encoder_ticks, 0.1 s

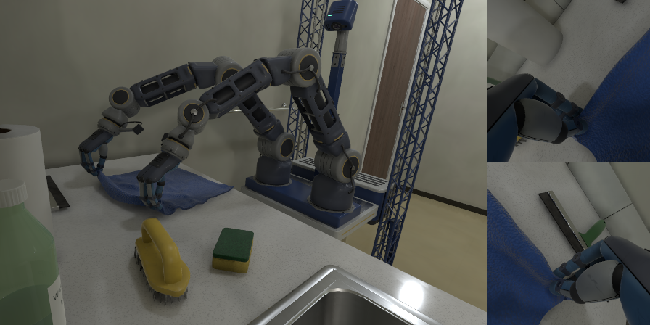R joints 3 40 -23 78 50 39 -57, 838 -266 950, 0 0 -100, 99 14 0, 0, tips 13 32 105, 19 45 106, 1 42 106, -11 38 102. L joints -15 32 -1 90 -29 27 45, 804 5 949, -1 0 -100, -99 -14 1, 0, tips 12 -31 105, 18 -43 106, 4 -43 105, -11 -38 103. Torso joints 445. Camera 1083 568 1245, -68 -67 -30, -72 69 7
2082,2503,1791,2931,2615,2491,1396,0,13,32,105,19,45,106,1,42,106,-11,38,102,1875,2407,2042,3068,1714,2359,2564,0,12,-31,105,18,-43,106,4,-43,105,-11,-38,103,445

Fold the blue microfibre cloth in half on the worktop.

2074,2440,1775,2970,2587,2515,1407,0,16,61,91,16,28,98,4,33,101,-10,39,102,1871,2346,2052,3094,1725,2396,2553,0,15,-58,92,16,-26,98,4,-35,101,-11,-38,103,446
